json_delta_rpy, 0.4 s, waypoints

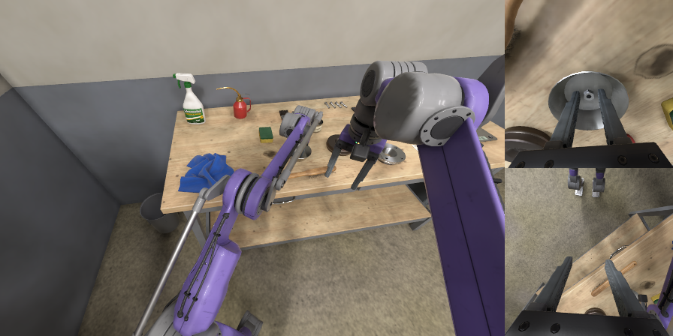R 411 50 1175, 0 0 -100, 0 100 0, 56. L 700 273 919, 23 4 -97, -20 98 0, 30. Camera 23 46 1558, 55 40 -74, 59 -81 0

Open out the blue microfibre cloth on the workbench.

{"right": {"position": {"x": 0.0, "y": -0.1, "z": 0.0}, "grip": 0.35}, "left": {"position": {"x": 0.0, "y": 0.0, "z": 1.0}}}
